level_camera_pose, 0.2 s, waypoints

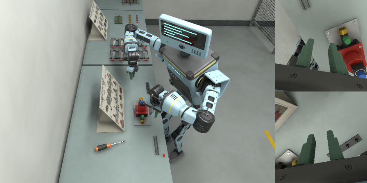R 6 1139 1312, 0 100 0, 43 0 90, 23. L 150 1100 901, 0 100 0, -84 0 55, 30. Base. Camera 1260, 3 70 71, 100 -4 0
R501785578500600500543500590023 L538775475500600500416500555030 B500500500

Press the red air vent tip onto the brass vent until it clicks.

L542778463500600500403500526030
